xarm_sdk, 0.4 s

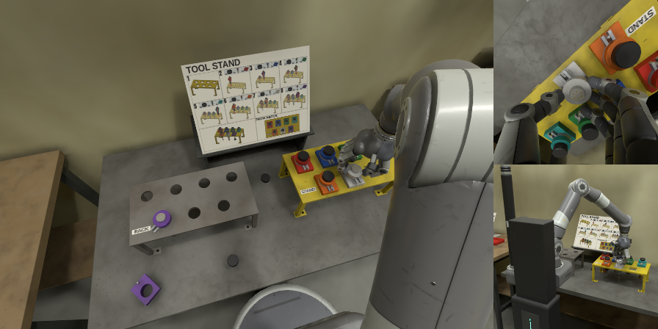R 516 -310 190, 2 1 -100, 70 71 3, 42, tips 0 -32 175, 30 29 178, 0 34 179, -30 20 176. Base. Camera 222 151 839, 52 -14 -84, -27 -96 0
arm.set_servo_cartesian([515.9, -309.8, 189.6, 178.5, 0.4, 135.2])
arm.set_gripper_position(235)
arm.move_thumb(0.0, -31.7, 175.1)
arm.move_index(30.3, 29.0, 177.9)
arm.move_middle(0.0, 33.6, 178.6)
arm.move_ring(-30.3, 20.1, 175.7)
base.move(0.0, 0.0, 0.0)

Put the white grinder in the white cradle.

arm.set_servo_cartesian([515.8, -309.9, 182.6, 178.5, 0.4, 135.2])
arm.set_gripper_position(153)
arm.move_thumb(0.0, -14.4, 170.0)
arm.move_index(30.3, 19.0, 175.3)
arm.move_middle(0.0, 13.9, 172.8)
arm.move_ring(-30.3, 20.8, 175.2)
